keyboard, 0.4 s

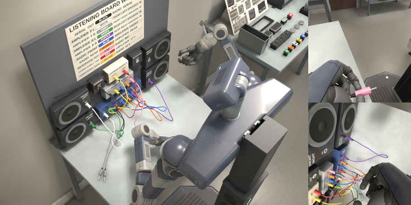R 138 1188 1207, -92 9 -39, 3 99 16, 12, tips 18 28 107, 18 66 107, 7 43 74, -10 40 66, -21 39 59. L 116 1529 857, 29 84 -46, -72 -13 -68, 1, tips 18 -35 106, 19 -57 108, 6 -45 62, -10 -44 55, -22 -42 50. Base. Camera 1571, 2 79 62, 100 -2 0

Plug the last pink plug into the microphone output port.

L> a5 r40 w11 k5 q15 j1 x1
